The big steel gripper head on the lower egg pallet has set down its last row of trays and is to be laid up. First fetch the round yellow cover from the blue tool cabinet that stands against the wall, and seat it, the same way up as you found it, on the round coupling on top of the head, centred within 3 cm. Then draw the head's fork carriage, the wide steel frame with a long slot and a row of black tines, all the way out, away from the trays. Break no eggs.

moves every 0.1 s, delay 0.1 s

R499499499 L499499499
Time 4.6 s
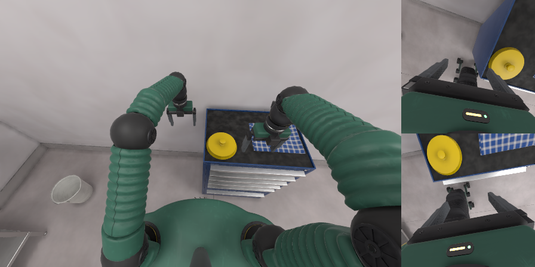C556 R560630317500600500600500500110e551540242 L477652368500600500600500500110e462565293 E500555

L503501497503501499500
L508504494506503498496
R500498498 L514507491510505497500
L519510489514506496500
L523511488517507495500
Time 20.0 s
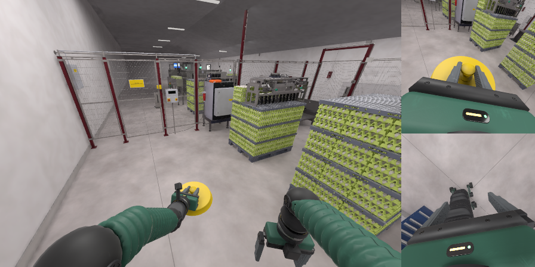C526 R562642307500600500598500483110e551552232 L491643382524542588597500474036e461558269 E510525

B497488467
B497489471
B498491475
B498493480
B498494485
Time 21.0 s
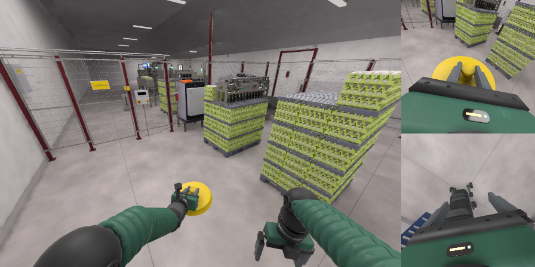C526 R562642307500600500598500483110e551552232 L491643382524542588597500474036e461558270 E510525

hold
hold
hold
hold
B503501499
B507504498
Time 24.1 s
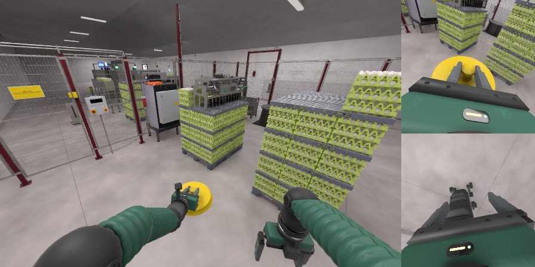C526 R562642307500600500598500483110e552552232 L492643382524542588597500474036e462558269 E510525

B563533484
B562532484
B560531484
B559531484
B558530485
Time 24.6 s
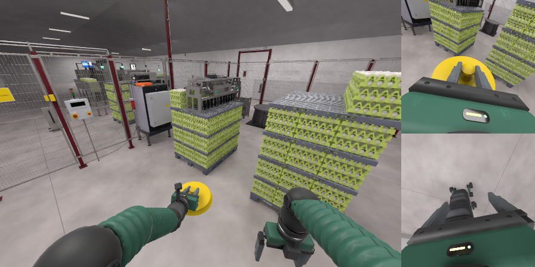C526 R562642307500600500598500483110e552552232 L492643382524542587597500474036e462558269 E510525

B555529486
B553527486
B551526487
B548525487
B545524488
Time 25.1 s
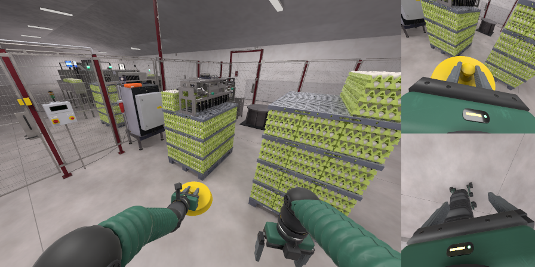C526 R562642306500600500598500483110e551552234 L492643382524542587597500474036e462558272 E510525

B542522489
B539520490
B535519491
B532517491
B528515492
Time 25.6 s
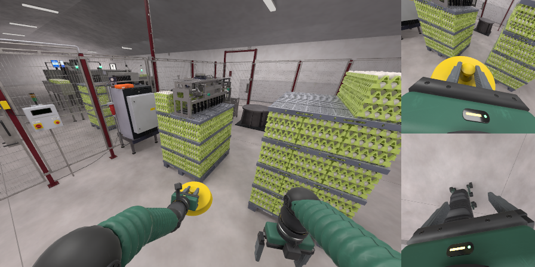C526 R562642306500600500598500483110e552552231 L492643382524542587597500474036e462558268 E510525

B524513494
B521511495
B517509496
B512507497
B508504497
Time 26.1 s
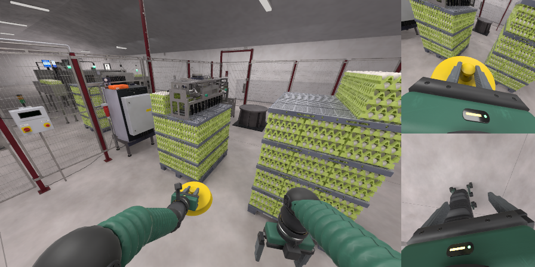C526 R562642306500600500598500483110e552552231 L492643382524542587597500474036e462558268 E510525

B505502498
hold
B503502500
B508504498
B512506497
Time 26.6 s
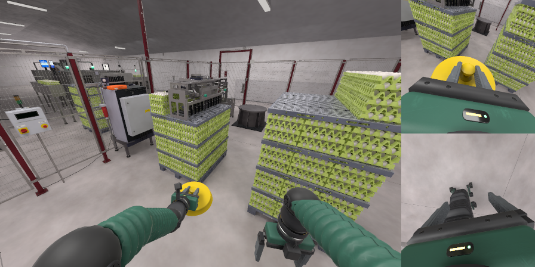C526 R562642307500600500598500483110e551552234 L491643383524542588597500474036e461558271 E510525

B515509496
B519511495
B524512494
B528514493
B531516492
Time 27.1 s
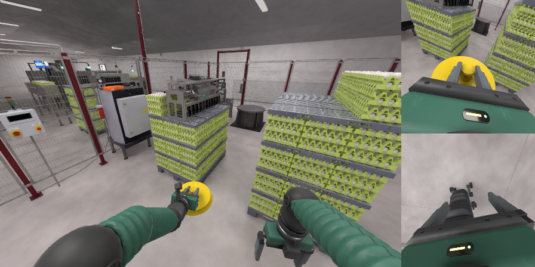C526 R562642307500600500598500483110e551552233 L491643383524542588597500474036e462558270 E510525

B534518491
B538520490
B541522489
B544523489
B547524488
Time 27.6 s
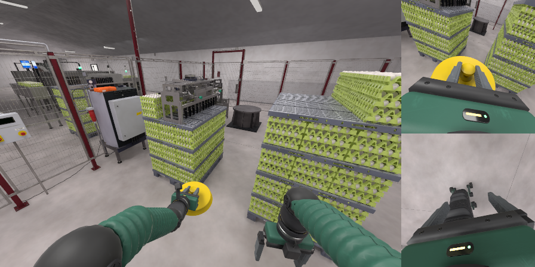C526 R562642307500600500598500483110e550552235 L491643383524542588597500474036e461558273 E510525

B550526487
B553527487
B555528486
B556529485
B558531485
